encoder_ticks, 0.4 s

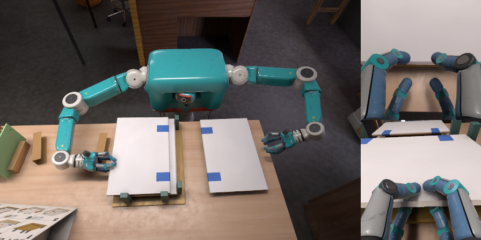R joints 46 78 -42 75 -18 84 -136, 474 -356 86, 0 97 -23, 68 -17 -71, 11, tips 0 -9 120, 13 0 121, 0 15 122, -16 0 123. L joints 56 96 -57 95 -25 74 -134, 420 361 81, -1 -82 -57, -70 -41 59, 41, tips 0 28 123, 28 0 123, 0 -27 123, -27 0 123. Torso joints 332. Base. Camera 854 -97 955, -57 5 -82, 6 100 2
2566,2931,1572,2898,1845,3005,504,11,0,-9,120,13,0,121,0,15,122,-16,0,123,2684,3137,1396,3130,1765,2888,529,41,0,28,123,28,0,123,0,-27,123,-27,0,123,332,0,0,2048

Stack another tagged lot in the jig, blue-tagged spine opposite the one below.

2611,2937,1544,2913,1763,2990,542,0,0,7,108,-15,0,101,0,-15,101,15,0,101,2685,3135,1395,3127,1765,2890,529,42,0,28,123,28,0,123,0,-27,123,-29,0,123,332,0,0,2048
